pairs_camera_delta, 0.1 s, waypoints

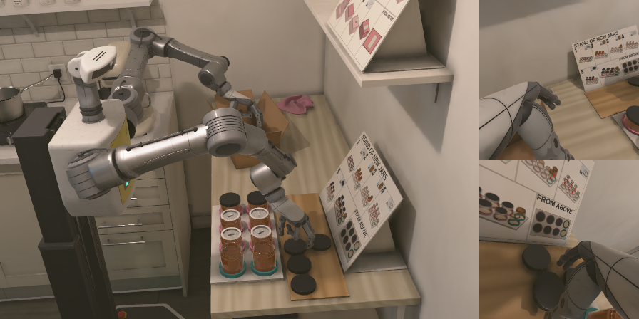R 179 250 1639, 5 87 50, 76 29 -58, 86, tips 10 0 133, 26 102 136, 7 102 135, -11 43 71. L 20 -127 1953, 9 98 17, -99 11 -8, 94, tips 10 4 133, 26 -106 135, 7 -106 135, -11 -44 71. Base. Camera 1101, -5 -86 -50

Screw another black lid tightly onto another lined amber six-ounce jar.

R: position x=+1 y=+18 z=+11 rotation rx=+0.2 ry=+0.1 rz=+0.1 grip=-1 thumb thumb_x=+0 thumb_y=-1 thumb_z=+0 index index_x=+0 index_y=+0 index_z=+0 middle middle_x=+0 middle_y=+0 middle_z=+0 ring ring_x=-1 ring_y=+0 ring_z=+0 | L: position x=+0 y=+0 z=+0 rotation rx=-0.2 ry=+0.2 rz=-0.2 grip=+1 thumb thumb_x=-1 thumb_y=+0 thumb_z=+0 index index_x=+0 index_y=+0 index_z=+0 ring ring_x=+0 ring_y=+0 ring_z=+0 | base forward=+0 left=+0 turn_left=+0.0
